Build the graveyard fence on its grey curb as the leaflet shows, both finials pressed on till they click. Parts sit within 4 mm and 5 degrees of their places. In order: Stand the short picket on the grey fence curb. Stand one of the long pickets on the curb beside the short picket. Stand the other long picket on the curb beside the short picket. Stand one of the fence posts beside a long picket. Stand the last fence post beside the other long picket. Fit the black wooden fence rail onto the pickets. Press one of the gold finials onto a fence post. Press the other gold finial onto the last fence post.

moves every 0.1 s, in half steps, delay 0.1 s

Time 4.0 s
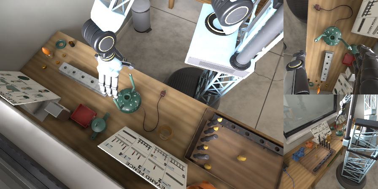C569 R456664340500600500464500407152t500408676i530590678m500590678r470590678e528523393

B500500458
R500500498 B500500466
B500500474
B500500483
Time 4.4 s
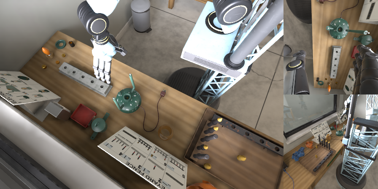C569 R450664358500600500454500411152t500408676i530590678m500590678r470590678e528523403

R502498496 B500500492
hold
hold
hold
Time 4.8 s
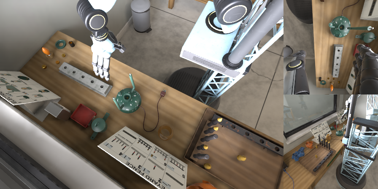C569 R449664360500600500452500413152t500408676i530590678m500590678r470590678e528523405

hold
B505500500
B515500500
B529500500
B542500500
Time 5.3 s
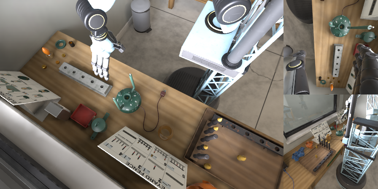C569 R447664361500600501452500412152t500408676i530590678m500590678r470590678e526523406

B553500499
B560500499
B563500500
B563500500
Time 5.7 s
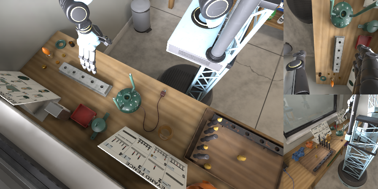C569 R429664372500600501451500413152t500408676i530590678m500590678r470590678e508523416

B559500499
B552500499
B541500500
B528500500
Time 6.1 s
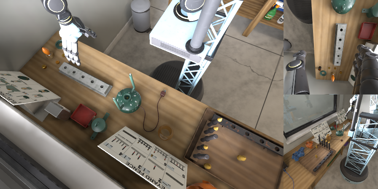C569 R407664384500600500451500413152t500408676i530590678m500590678r470590678e486523428

B514500500
hold
hold
hold
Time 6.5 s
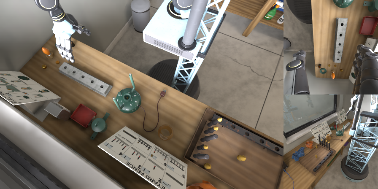C569 R401664388500600500451500413152t500408676i530590678m500590678r470590678e480523432

hold
B500500501
B500500505
B500500512
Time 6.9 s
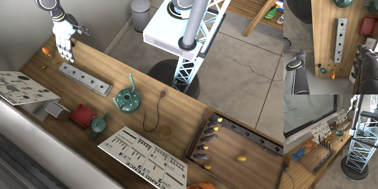C569 R401664388500600500451500413152t500408676i530590678m500590678r470590678e480523432

B500500520
R502500498 B500500527
B500500534
R500498498 B500500541
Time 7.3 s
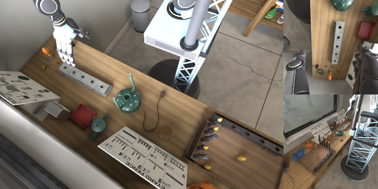C569 R403664380500600500456500410152t500408676i530590678m500590678r470590678e480523428

R500498498 B500500547
B500500553
B500500559
R502500498 B500500564
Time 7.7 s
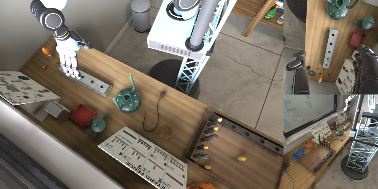C569 R411664360500600500468500405152t500408676i530590678m500590678r470590678e481523418

B500500568
B500500572
B500500576
B500500578
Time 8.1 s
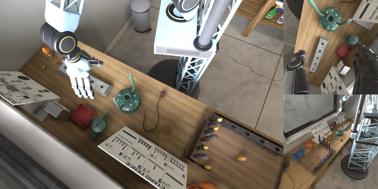C569 R428664333500600500487500401152t500408676i530590678m500590678r470590678e484523404

B500500580
B500500582
B500500583
B500500583
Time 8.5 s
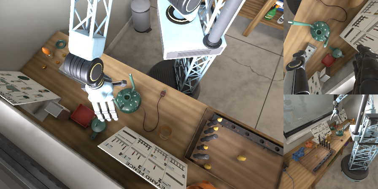C569 R453664307500600500510501401152t500408676i530590678m500590678r470590678e492523388

B500500583
B500500582
B500500579
B500500576
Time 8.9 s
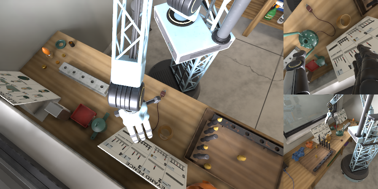C569 R485664286500600501534501406152t500408676i530590678m500590678r470590678e504523375

B500500574
B500500570
B500500566
B500500561
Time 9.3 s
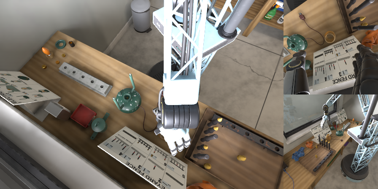C569 R518664275500600500553501415152t500408676i530590678m500590678r470590678e517523365

B500500555
B500500549
R498500500 B500500543
B500500537
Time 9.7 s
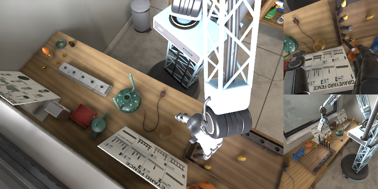C569 R544664271499600500566501425152t500408676i530590678m500590678r470590678e528523360

R498500502 B500500530
B500500523
B500500515
R496500500 B500500508
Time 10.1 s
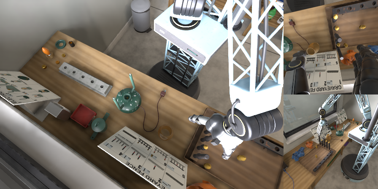C569 R558664270499600500573501432152t500408676i530590678m500590678r470590678e534523358

hold
hold
hold
Rr500503499
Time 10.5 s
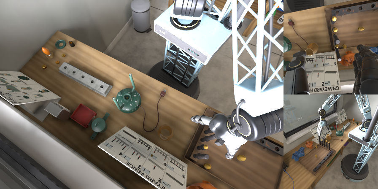C569 R560664270500600500574500433152t500408676i530590678m500590678r470590678e535523357

Rr500513494
Rr500520490
Rr500528482
Rr500522485
Rr500515489
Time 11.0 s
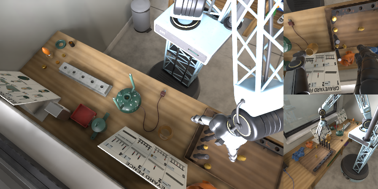C569 R560664270500600500574500433152t500408676i530590678m500590678r470609669e535523358

Rr500508494
hold
hold
R500502498t500504500i500496500m500496500
R502504496500498500500t500507500i500493500m500493500
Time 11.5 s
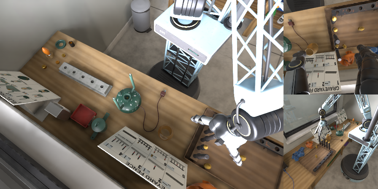C569 R560664270500600500574500433152t500407676i530590678m500590678r470625657e535523358

R503506492500496500500t500510500i500490500m500490500
R503508490500494500500t500511500i500490500m500490500
R503510488500492500500t500510499i500490499m500490499
R501512486500492500500t500508499i500490499m500490499
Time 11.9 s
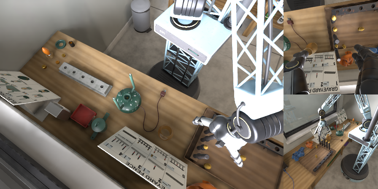C569 R560665269500600500576501434139t500417676i530580679m500580679r470625657e535524356

R501514484500492500500t500506500i500489500m500489500
R501514484500492500500t500506500i500489500m500489500
R501512484500492500500t500507500i500489500m500489500
R501512484498492500500t500508500i500489500m500489500
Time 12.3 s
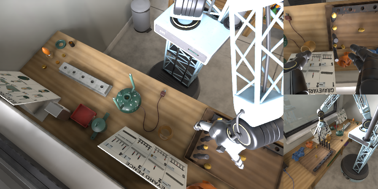C569 R561668266499600501579501439118t500426676i530567678m500567678r470625657e534527352

R501512484498492500500t500508500i500489500m500489500
R501514486500492500500t500509499i500488500m500488500
R503514484500492500500t500509500i500488500m500488500
R503512484500492500500t500510500i500488500m500488500
